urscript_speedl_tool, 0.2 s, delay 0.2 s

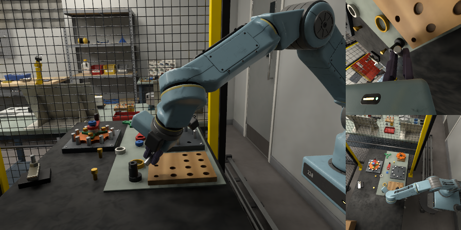R -52 254 539, -35 87 34, 75 48 -45, 13. Base. Camera 318, -1 27 96, 100 3 0

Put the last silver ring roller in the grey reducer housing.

speedl(in_tool([0.019, 0.003, 0.001, 0.01, 0.04, -0.14]), a=5)
rq_move(255)
set_base([0.000, 0.000, 0.00])
